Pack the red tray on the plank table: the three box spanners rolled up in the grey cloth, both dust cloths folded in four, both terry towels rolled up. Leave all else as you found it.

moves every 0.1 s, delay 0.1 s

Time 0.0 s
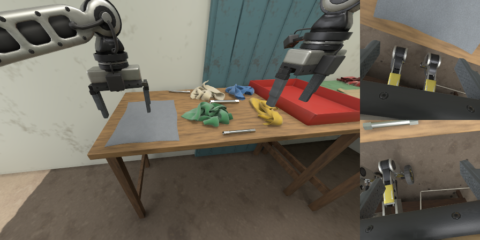C535 R576538325500600500597500525110e611491262 L461547326500600500597500525110e410509277 E485535

hold
R500498500 L500498500
R500494500e500494500 L500494500e500494500
R500488500e500487500 L500488500e500488500
R500482500e500482500 L500482500e500482500
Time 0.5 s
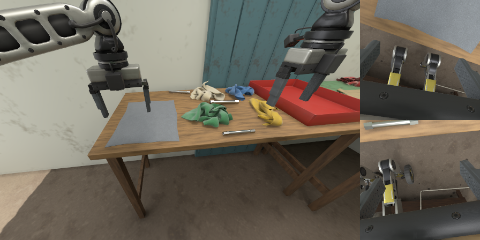C535 R576538325500600500597500525110e611491262 L461547326500600500597500525110e411510277 E485535

R500478500e500479500 L500478500e500479500
R500473500e499476500 L500473500e501476500
R500474500e499476500 L500474500e501476500
R500478500e500478500 L500477500e500477500
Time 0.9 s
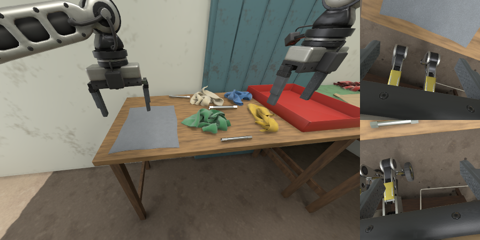C535 R576536325500600500597500525110e610491262 L461546326500600500597500525110e411510277 E485535

R500478500e500478500 L500478500e500477500
R500478500e500478500 L500478500e500478500
R500478500e500478500 L500478500e500478500
R500479500e500478500 L500478500e500478500
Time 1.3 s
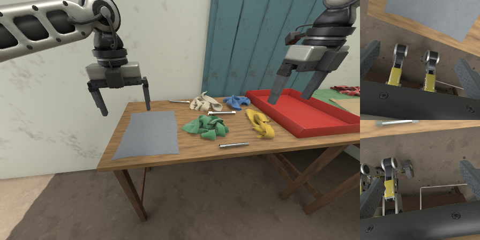C535 R576536325500600500597500525110e610491262 L461546326500600500597500525110e411509277 E485535

R500479500e500478500 L500478500e500478500
R500479500e500479500 L500479500e500479500
R500479500e500479500 L500480500e500480500
R500479500e500479500 L500480500e500479500
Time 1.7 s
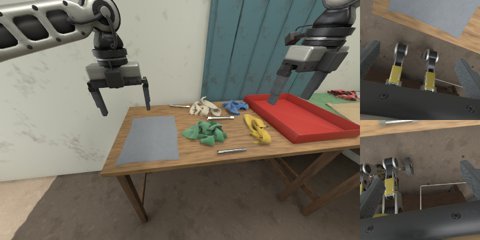C535 R576536325500600500597500525110e610491262 L461546326500600500597500525110e411509277 E485535

R500479500e500479500 L500479500e500479500
R500479500e500479500 L500479500e500479500
R500480500e500480500 L500480500e500479500
R500482500e501481500 L500482500e499481500
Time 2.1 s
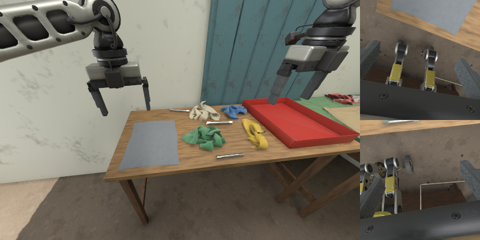C535 R576536325500600500597500525110e610490262 L461546326500600500597500525110e411508277 E485535

R500486500e502482500 L500486500e498483500
R500491500e502488500 L500491500e498488500
hold
L500500500
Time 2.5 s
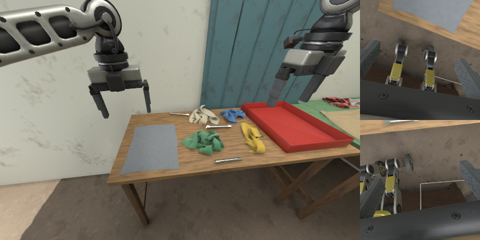C535 R576538325500600500597500525110e611491263 L461548326500600500597500525110e410509277 E485535

hold
hold
hold
E503506
E516526
